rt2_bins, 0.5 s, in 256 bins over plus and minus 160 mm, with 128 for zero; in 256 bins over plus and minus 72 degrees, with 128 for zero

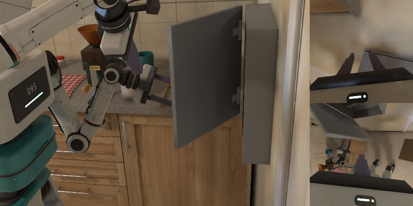R 474 -46 386, 4 57 -82, -3 -82 -57, 0. L 530 304 154, 93 8 -37, 33 28 90, 57. Camera 716 -878 689, -22 88 -42, 98 21 -7

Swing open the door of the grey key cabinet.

0 164 129 112 150 127 126 254 121 185 99 128 151 152 141
